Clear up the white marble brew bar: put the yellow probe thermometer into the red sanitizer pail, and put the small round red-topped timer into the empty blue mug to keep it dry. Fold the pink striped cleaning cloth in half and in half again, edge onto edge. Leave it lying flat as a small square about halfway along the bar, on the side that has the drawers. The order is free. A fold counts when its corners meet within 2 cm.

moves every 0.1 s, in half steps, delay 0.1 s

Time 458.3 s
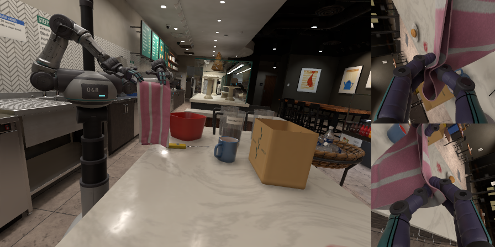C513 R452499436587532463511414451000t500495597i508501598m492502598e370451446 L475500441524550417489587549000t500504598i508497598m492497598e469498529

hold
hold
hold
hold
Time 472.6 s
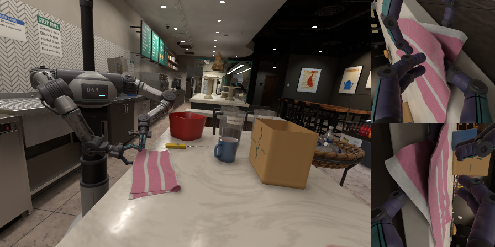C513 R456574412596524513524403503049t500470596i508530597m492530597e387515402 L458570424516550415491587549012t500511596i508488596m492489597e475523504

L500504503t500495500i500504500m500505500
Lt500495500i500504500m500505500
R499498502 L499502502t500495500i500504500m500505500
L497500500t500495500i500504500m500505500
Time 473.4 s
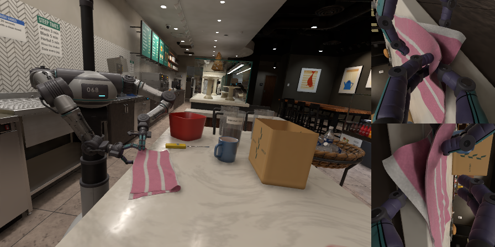C513 R456573412596524513524403503049t500470596i508530597m492530597e387514401 L458569424517549415490587548000t500504598i508496598m492496599e475523503

R501488498t500504500i500497500m500497500 L490478493497494498500t500495498i500505499m500506498
R498490499t500500499i500499500m500499500 L488482493496496499500t500488494i500508496m500511495
R498490499t500502500i500497500m500497500 L488492493494494498500t500482490i500513493m500516492
R498490499t500500499i500499500m500499500 L485502494491492499500t500479487i500515491m500518490
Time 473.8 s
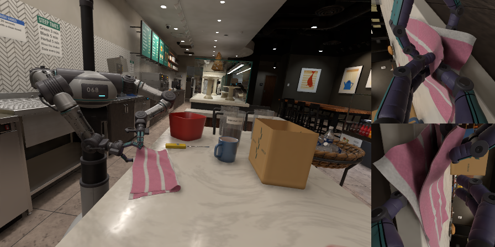C513 R456571412596524513524403503045t500472596i508528597m492528597e387512401 L456565422521547414489588546000t500503598i508497598m492497599e475523502

R497492498t500501500 L486508495491492499500m500517490
R497494498 L488512496491494499500
R497494498i500499500 L492516497492496497500
R497494500 L500518497494496498500
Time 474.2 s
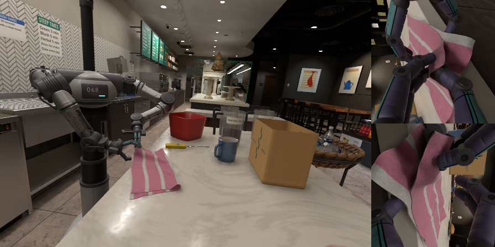C513 R455569411596524513524403503043t500473596i508527597m492527597e387510400 L453567421526541412488591539000t500502597i508497598m492499598e473528498

R497494500m500499500 L501516498496498499500
L503510500496498499500
R498498499 L503506500
hold
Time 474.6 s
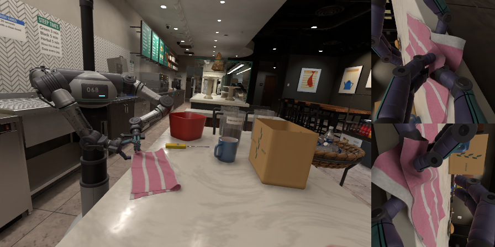C513 R455568411596524513524403503043t500473596i508527597m492527597e387509400 L454570420528537412489593536000t500502597i508497598m492499598e472530498

hold
hold
R502498501500498500500 L498494499
R502498501500496500500t500501500 L498490499498500499500
R503498500500494500500i500499500 L498488499497500498500e498504503
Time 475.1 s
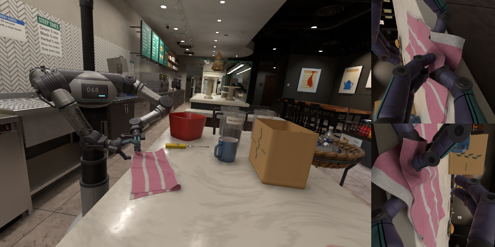C513 R455568411596524514524403503043t500473596i508527597m492526597e387509400 L454569420528537412489593535000t500502597i508497598m492499598e473530498

R501498498500494500500 L498486499496500499500
R500498500 L498490496496500499500
R502496501500496500500t500501500m500499500
R502496501500494500500 L501504496
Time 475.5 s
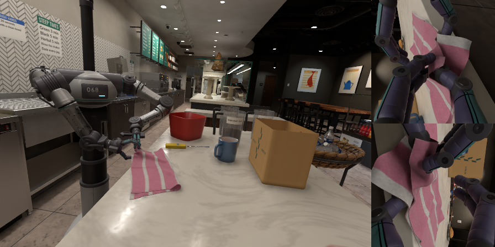C513 R455568411596524517524403504042t500473596i508526597m492526597e386509400 L453567420529534411490594533000t500502597i508497598m492499598e472531498

R503498500500494500500 L501508496
R503498500500496500500 L501508496
R502498501500496500500 L500506497
hold
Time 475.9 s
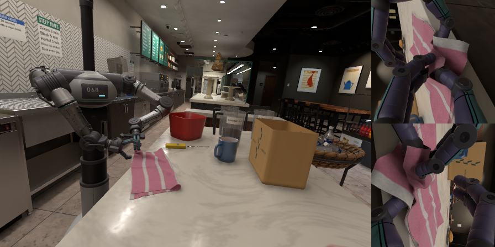C513 R456567411595524521524403505041t500474596i508526597m492526597e387509400 L454569419529534411490594533000t500502597i508497598m492499598e472531497

R500498500
hold
hold
R498498499t500498500i500501500m500501500 L502496501
Rm500502500 L502494501
